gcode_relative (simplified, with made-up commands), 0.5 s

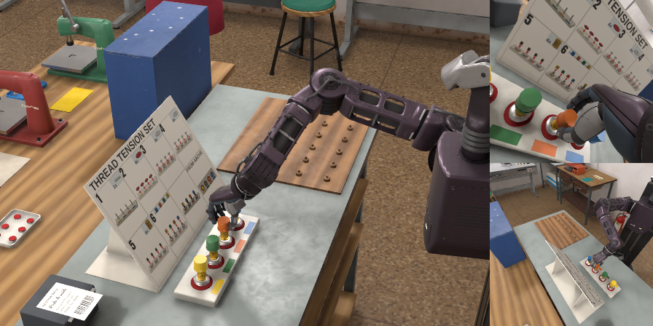R 580 -14 87, 0 0 -100, 93 -37 0, 35, tips 14 15 105, 18 62 105, 3 63 106, -11 58 102, -23 60 92. Base. Camera 276 1222 1127, 16 -81 -57, -98 -19 -2

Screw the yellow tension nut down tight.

G91 G1 X-0.1 Y0.0 Z25.1 A0.1 B-0.1 C0.0 S43.2
M100 (thumb) -0.6 1.7 1.0
M100 (index) 0.8 -2.3 0.9
M100 (middle) 0.0 -0.6 1.1
M100 (ring) 0.0 4.4 0.1
M100 (little) 0.7 1.3 -0.7
